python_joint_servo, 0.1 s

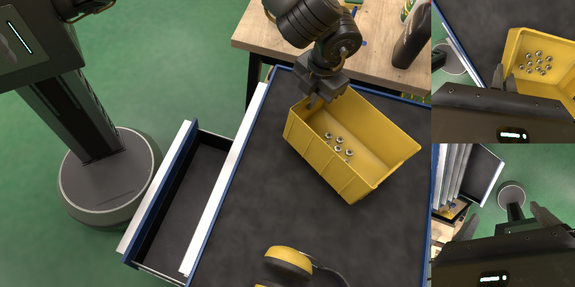R joints 162 -12 -119 79 -53 78 -171, 384 61 1332, 0 0 -100, 0 -100 0, 110. L joints -44 139 1 65 -51 52 30, 517 648 1073, -1 0 -100, 97 24 -1, 3. Torso joints 729. Camera 849 291 1694, -45 16 -88, 39 92 -4
right.servo_j([2.835, -0.204, -2.075, 1.377, -0.929, 1.356, -2.989])
right.gripper.move(0.110)
left.servo_j([-0.765, 2.428, 0.011, 1.136, -0.888, 0.904, 0.517])
left.gripper.move(0.003)
torso.move(0.729)

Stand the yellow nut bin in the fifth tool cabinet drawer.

right.servo_j([2.835, -0.203, -2.074, 1.377, -0.929, 1.355, -2.989])
left.servo_j([-0.678, 2.429, 0.003, 1.197, -0.918, 0.874, 0.520])
left.gripper.move(0.000)
